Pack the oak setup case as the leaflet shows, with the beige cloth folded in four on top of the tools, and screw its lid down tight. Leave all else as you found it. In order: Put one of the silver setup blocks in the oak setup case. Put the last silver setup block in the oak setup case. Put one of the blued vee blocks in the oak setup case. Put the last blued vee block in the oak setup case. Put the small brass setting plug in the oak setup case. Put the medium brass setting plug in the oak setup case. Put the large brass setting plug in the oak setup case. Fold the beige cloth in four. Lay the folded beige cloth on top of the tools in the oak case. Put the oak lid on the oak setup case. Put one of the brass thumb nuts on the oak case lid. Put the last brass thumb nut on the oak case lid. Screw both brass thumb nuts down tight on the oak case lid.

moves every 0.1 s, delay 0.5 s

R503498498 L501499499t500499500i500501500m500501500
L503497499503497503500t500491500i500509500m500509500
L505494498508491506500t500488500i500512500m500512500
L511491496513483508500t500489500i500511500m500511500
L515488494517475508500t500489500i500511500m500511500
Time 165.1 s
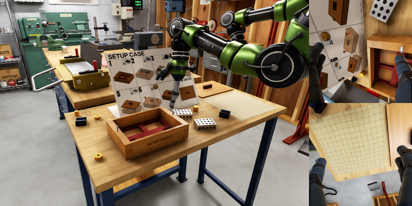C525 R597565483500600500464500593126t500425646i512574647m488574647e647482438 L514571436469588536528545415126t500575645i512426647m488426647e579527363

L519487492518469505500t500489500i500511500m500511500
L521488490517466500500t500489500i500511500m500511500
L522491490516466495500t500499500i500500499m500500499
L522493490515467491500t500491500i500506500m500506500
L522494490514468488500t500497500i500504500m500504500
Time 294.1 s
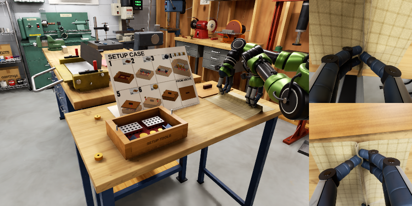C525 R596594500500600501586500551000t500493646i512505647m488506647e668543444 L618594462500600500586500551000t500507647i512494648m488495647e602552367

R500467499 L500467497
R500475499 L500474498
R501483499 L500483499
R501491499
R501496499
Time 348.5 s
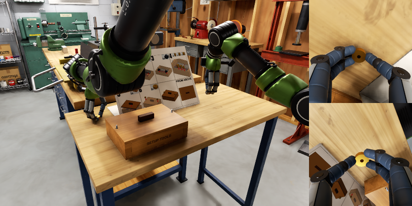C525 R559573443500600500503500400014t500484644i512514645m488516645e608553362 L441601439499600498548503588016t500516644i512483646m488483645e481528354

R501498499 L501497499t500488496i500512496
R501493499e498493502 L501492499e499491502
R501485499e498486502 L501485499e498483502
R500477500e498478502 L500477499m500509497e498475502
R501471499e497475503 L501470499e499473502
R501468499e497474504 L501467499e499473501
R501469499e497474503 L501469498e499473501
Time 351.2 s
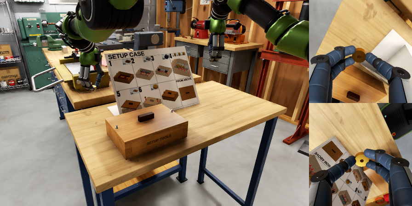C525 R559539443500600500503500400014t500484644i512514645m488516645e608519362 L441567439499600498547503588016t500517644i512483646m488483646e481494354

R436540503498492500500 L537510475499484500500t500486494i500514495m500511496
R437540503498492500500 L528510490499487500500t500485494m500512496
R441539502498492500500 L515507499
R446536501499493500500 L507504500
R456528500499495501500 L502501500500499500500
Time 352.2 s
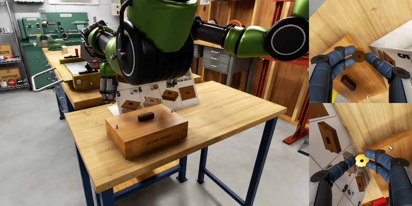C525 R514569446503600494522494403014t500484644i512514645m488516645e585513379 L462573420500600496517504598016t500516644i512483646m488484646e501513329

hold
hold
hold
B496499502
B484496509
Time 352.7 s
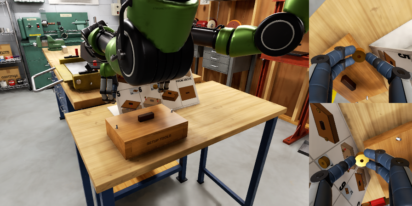C525 R509572446502600494523494403014t500484644i512514645m488516645e582512380 L462572420500600496517504598016t500517644i512483646m488483646e501513329

B469491517
L504496495 B458488523
B454487524
B458488522
B469491516
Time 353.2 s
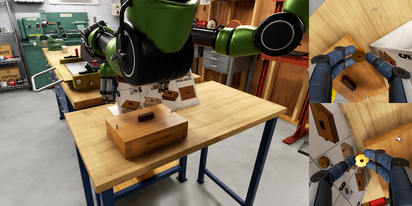C525 R509572445502600494524493403014t500484644i512514645m488516645e582512380 L462573419500600496517504599016t500517644i512483646m488483646e502513328

B486496508
hold
hold
hold
hold
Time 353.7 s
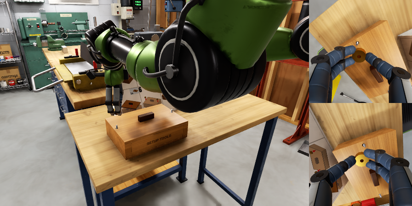C525 R518570421502600495532495405014t500484644i512514645m488516645e594512364 L473571391499600497508503600016t500517644i512483646m488483646e519513306

hold
hold
hold
hold
hold
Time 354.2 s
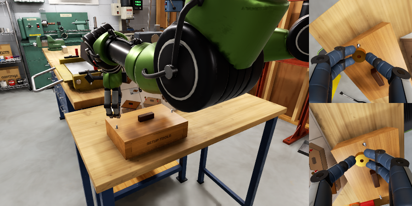C525 R515573424503600494532493406014t500484644i512514645m488516645e594512364 L470573394501600496508504600016t500517644i512483646m488483646e519513305

hold
hold
hold
R503502496 L504501498
R503506496 L504506498
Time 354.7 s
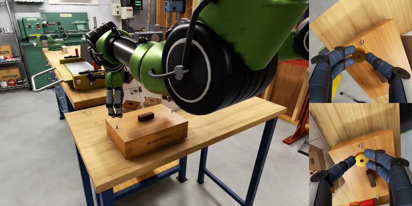C525 R517572423502600494532494406014t500484644i512514645m488516645e595512364 L472572392500600496508504600016t500517644i512483646m488483646e519513305

R502510497 L503510499
R501510499 L501510500
R501507499
L501502500
R501500499
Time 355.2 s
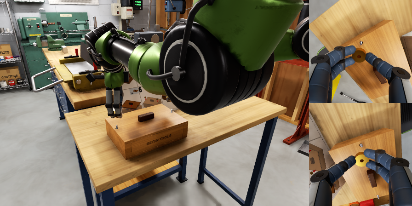C525 R517573422502600494532494406014t500484644i512514645m488516645e595512363 L472573392500600496508504600016t500517644i512483646m488483646e519513305

hold
hold
hold
hold
hold
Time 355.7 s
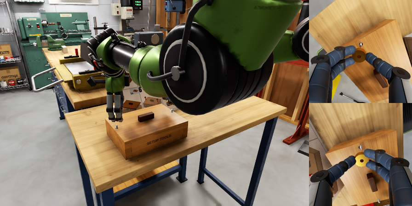C525 R517576422502600494532494406014t500484644i512514645m488516645e595512363 L472576393500600496508504600016t500517644i512483646m488483646e519513305

L501499500
hold
hold
L499503500500500501500
L497506501
L496509501499500501500
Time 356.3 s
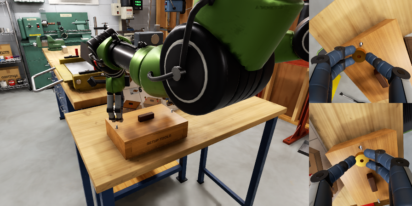C525 R517576422502600494532494406014t500484644i512514645m488516645e595512363 L472576393500600496508504600016t500517644i512483646m488483646e519513305

L496508500
L498506499
L499502499
hold
hold
hold
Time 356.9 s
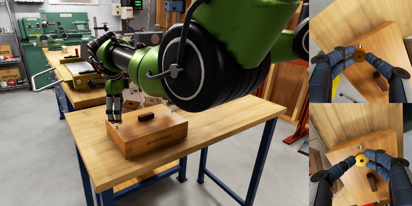C525 R517576422502600494532494406014t500484644i512514645m488516645e595512363 L471579393499600495508505600016t500517644i512483646m488483646e519513306

L501500500
L501501499499500499500
L501502499
L501504499
L501505499i500511496m500506498
L501506499
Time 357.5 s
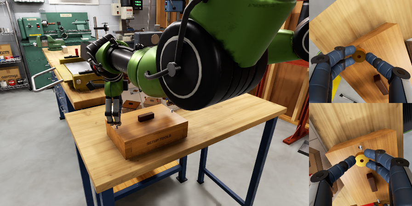C525 R517576422502600494532494406014t500484644i512514645m488516645e595512363 L470580393499600495508505600016t500517644i512483646m488483646e518513307

L501506499
L501505500
L501503500
Lt500488495i500512495m500508498
Lt500487494i500514494m500509497
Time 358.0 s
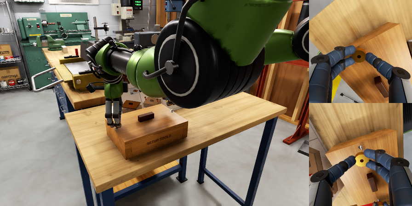C525 R517576422502600494532494406014t500484644i512514645m488516645e595512363 L470582393500600494508506600016t500517644i512483646m488483646e518512307

Lt500485494i500515494m500511497
Lt500484493i500516494m500512496
R502501500 Lt500483492i500517493m500513495
R504504500 Lt500483493
R507508500
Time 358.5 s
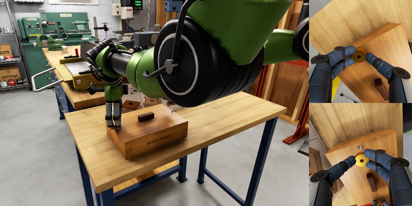C525 R517576422502600494532494406014t500484644i512514645m488516645e595512363 L470583393500600494508506600016t500516644i512483646m488483646e517512308

R507510500 Li500518493
R506509500
R504505500
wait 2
Rt500515495m500483493
hold
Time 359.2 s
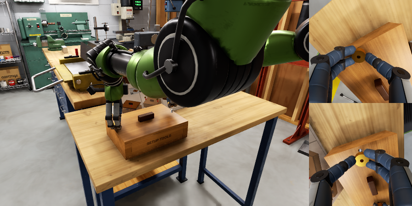C525 R518578422503600494532494406014t500484644i512514645m488516645e596512363 L470583393500600494508506600015t500516644i512483646m488484646e517512308

hold
R500500500i500488495m500485493
R500501500t500515494m500486494
R500503500t500514495i500490496m500487495
R500505500m500488495
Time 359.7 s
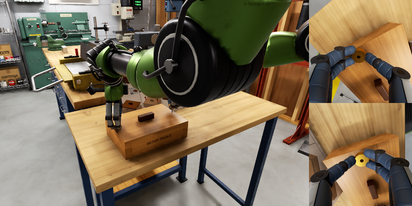C525 R519579422502600494532494406014t500483644i512514645m488515645e596512363 L470583393500600494508506600015t500516644i512483646m488484646e517512308

R501506500t500513495
R501507500i500491496
R502506500
R501498500i500491497 L501499500
hold
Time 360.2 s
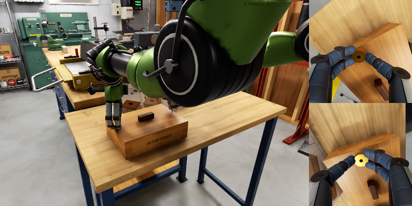C525 R519580422502600494532494406014t500483645i512514645m488515645e596512363 L470583393500600494508506600015t500516644i512483646m488484646e517512308

hold
hold
hold
hold
R501500499
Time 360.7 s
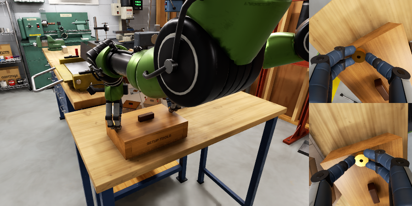C525 R519582422502600494532494406014t500483645i512514645m488515645e596512363 L470583393500600494508506600015t500516644i512483646m488484646e517512308

R501501499
R501502499
R501502500
R500502500
R500502499
R500503499
R501502498
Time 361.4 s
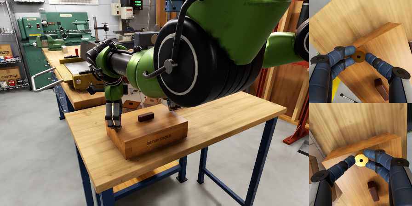C525 R519581422502600494532494406014t500483645i512514645m488515645e596512363 L470583393500600494508506600015t500516644i512483646m488484646e517512308

R502501499
R502500500
R502501500
R501502500
hold
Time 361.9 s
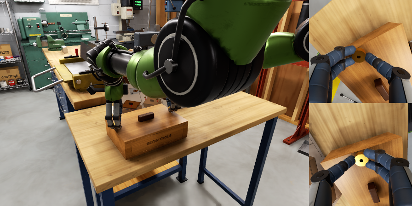C525 R519583422503600494532494406014t500483644i512515645m488515645e596512363 L470583393500600494508506600015t500516644i512483646m488484646e517512308

hold
Ri500489495
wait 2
R502500500499497500500t500507498i500494498m500493498 L500498499499498500500t500491497i500510497m500507498
R502498499498493499500t500501500i500499500m500499500 L500497499498494500500t500499500i500501500m500501500
R502498499495484498500t500499500i500501500m500501500 L501497499495484500500t500501500i500499500m500499500
R501498500494475497500t500497500i500502500m500502500 L501497499493475500500t500502500i500497500m500498500
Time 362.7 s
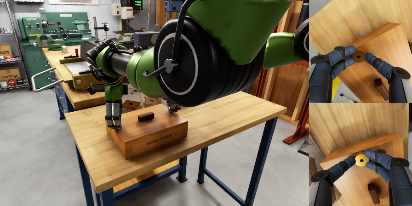C525 R519583422502600494532494406014t500484644i512515645m488515645e596512363 L470583393500600494508506600015t500516644i512483646m488484646e517512308

R501499500495471497500t500497500i500504500m500504500 L501498499494472500500t500503500i500496500m500497500
R501499500497474498500t500493500i500508500m500508500 L501498499497474500500t500507500i500492500m500492500
R501498499499483500500t500489500i500511501m500512500 L501499499499483500500t500511500i500491500m500490500
Rt500491501m500509501 Lt500509501
Ri500506501m500505501
Li500498500
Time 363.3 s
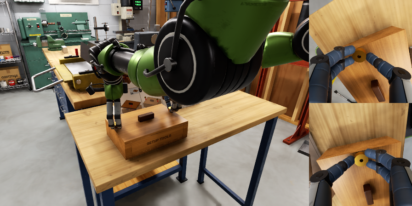C525 R519583422506599490547489412018t500481645i512516645m488517646e596512365 L470583393502599489492511599020t500519645i512482646m488482646e517512309

R500500500500500500500
Ri500501500
hold
hold
hold
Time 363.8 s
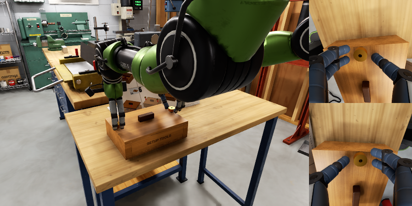C525 R519582422509599490566486426041t500470646i512528647m488529647e596512365 L470583393505599487469514594041t500530645i512472646m488472646e518512310

hold
L501499498
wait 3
R502500499500506500500t500505500i500496500m500496500 L501500500500506500500t500496500i500504500m500504500
R502500499500514500500t500512500i500488500m500488500 L501500501500514500500t500488500i500512500m500512500
R502500499500530500500t500512500i500488500m500488500 L501500501500530500500t500488500
R502500499500545500500t500503499i500498499m500498499 L501500501500545500500t500498500i500501500m500501500
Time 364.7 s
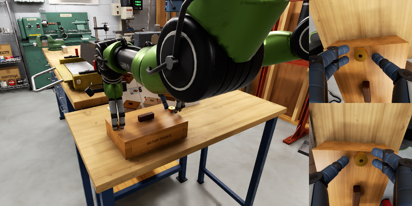C525 R519583422510599490566486426042t500470646i512529647m488529647e596512366 L470583392505599487469514594041t500530646i512471646m488471646e518512310

R501499500500558500500t500511496i500492497m500491497 L502499500500559500500t500492497i500506498m500506498
R502500499500566500500t500520491i500486495m500486495 L502499500500566500500t500484493i500511496m500511496
R502499500501570500500t500527487i500480492m500480492 L502499500501570500500t500474488i500520493m500520493
R502499499501571500500i500484494m500483493 L501498499501571500500t500475488i500520492m500518493
R501498499501571499500m500482493 L501498499501571499500t500478489
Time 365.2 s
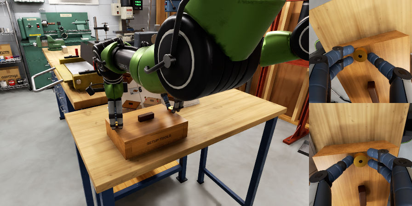C525 R519583422506599487542486410022t500480646i512519647m488519647e594511366 L470583393500599486499514599022t500520646i512481647m488481646e517511311

R501498499500571499500t500523489i500485494 L500498499500571499500
R500498499500571499500 L499498499500571500500t500479490i500518493
R500498499500572500500m500482493 L499498500500572500500
R500498499500572500500 L499498500499571500500
R500498499499571500500 L499498501499571500500
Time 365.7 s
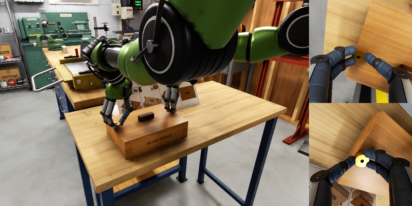C525 R520583422493599487454485412014t500484643i512514645m488516645e588508368 L471583393488599491578515561014t500515643i512484645m488485645e512508315

R500498500499571500500 L499498501499571500500
R499498500499571501500 L499498502499572501500t500480491i500516494m500516494
R500498500499572501500 L500498501499572501500
R500498501499572501500 L500498502500572501500
R500499500499572501500 L501498501500572501500
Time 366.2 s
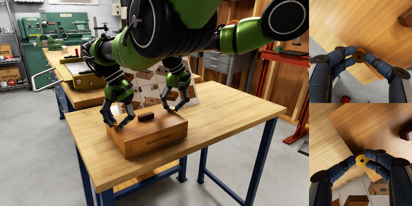C525 R519583421486599502401486508014t500484643i512515645m488516645e579501376 L471583392488599507587514453013t500515643i512485645m488485645e507500326

R500499501499572502500 L501499502500572502500t500481491i500515494m500514494
R501499500499572502500 L501499501500572502500t500481492i500514494
R501499501500572502500 L502498501500572502500t500482492m500514495
R502499500500572502500t500521490i500484493m500482492 L503498501500572502500
R502499500500572502500 L503498501500572502500
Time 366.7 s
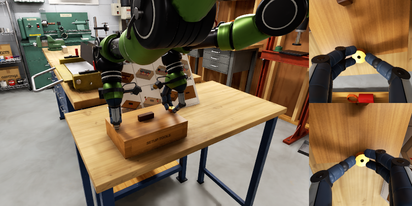C525 R519583422495599514459485590014t500484643i512515645m488516645e580500379 L470583392501599515501515401014t500516644i512485646m488485645e509500329

R502499500500572502500 L503498501501572502500
R501499500500572502500 L502499500501571502500
R501499499501571502500 L502499500501571502500
R501499499501570502500 L502499500501570501500t500483493i500513495m500513495
R501499499501563502500 L501498500502563501500
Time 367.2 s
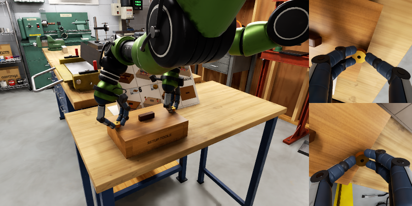C525 R519583422510599512559484579014t500484643i512515645m488516645e589506375 L470583393514599507414515452014t500516644i512485646m488485645e516506322

R501498499501553502500 L500498499502553501500
R500498498501534502500 L500498499502534501500
hold
hold
L499499498501501501500
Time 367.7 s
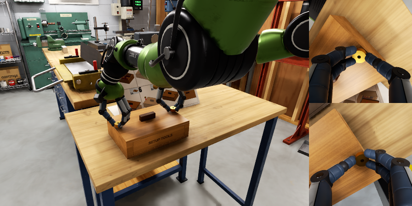C525 R519583423515599498598484489014t500484643i512515645m488516645e596511368 L471583393513599492415516550014t500516644i512485646m488485645e519511313

Lt500484494i500512495m500512495
hold
R500498497t500516493i500488495m500486494 L499498498t500488495i500509496m500509496
R502497498500495500500t500506498i500496498m500495498 L501497498500495500500t500496499i500503499m500503499
R504494499500488500500t500499500i500501500m500501500 L502495498500488500500t500501500i500499500m500499500
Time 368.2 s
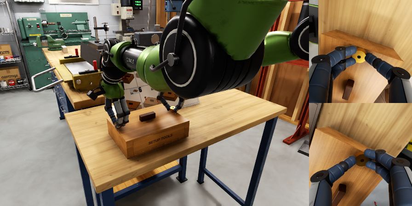C525 R519583423513599494591486460013t500484643i512515645m488516645e597512367 L471583393510599490433514573014t500516644i512485646m488485645e519511311

R504491499500471500500t500498500i500502500m500502500 L502492498500471500500t500502500i500498500m500498500
R503488499501455500500t500498500i500504500m500504500 L501489498500455500500t500502499i500496500m500497500
R502489498500441500500t500498499i500505500m500505500 L501488499500441500500t500502499i500495500m500496500
R501491499500433500500t500491500i500510501m500510501 L500490499500434501500t500509500i500490501m500490501
R500494499499430501500t500489501i500510501m500509501 L500493500500430501500t500510501i500491501m500490501
R500497499499429501500t500492501i500508501m500507501 L499497500499429501500
